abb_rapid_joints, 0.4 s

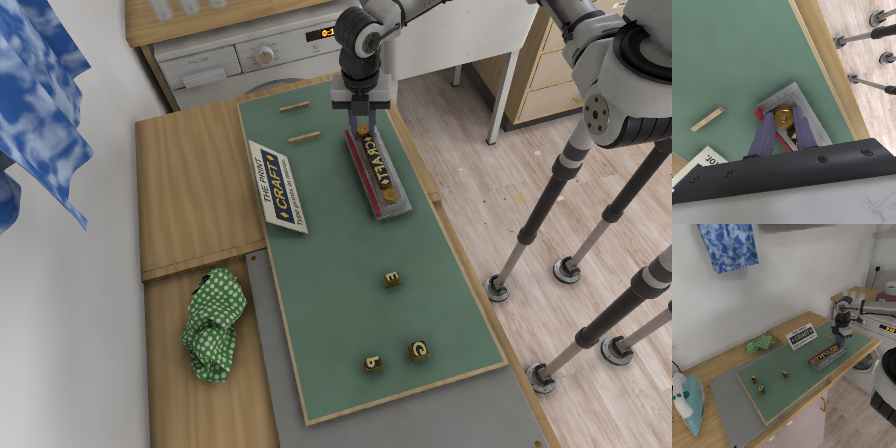R joints 97 99 -89 117 -82 87 130, 583 -266 925, 0 0 -100, -94 35 0, 25. Torso joints 624. Base. Camera 760 387 1624, -7 -53 -84, -96 26 -8
MoveAbsJ [96.7,99.0,-88.7,117.1,-81.5,87.2,130.5], vmax, fine, tool0;
g_MoveTo 25.2;
Set_torso [624.2];
Set_base [0.0,0.0,0.0];

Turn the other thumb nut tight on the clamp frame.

MoveAbsJ [96.7,99.8,-89.1,117.1,-81.0,86.5,141.4], vmax, fine, tool0;
g_MoveTo 0.0;
